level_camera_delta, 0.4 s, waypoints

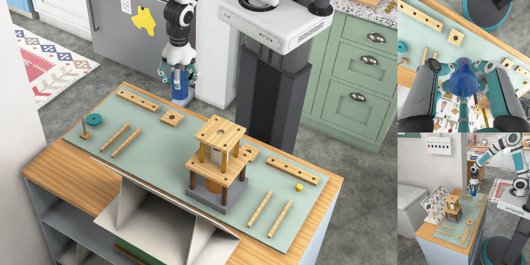R -47 1068 1302, 0 100 0, 51 0 -86, 50, tips 0 -33 146, 31 -10 146, 20 27 146, -19 27 146, -32 -10 146. Base. Camera 1333, 1 71 70, 100 -2 0

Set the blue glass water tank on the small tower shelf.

R555390394500500499485t500513494i481506492m490484493r511486493l518505493 B500500500
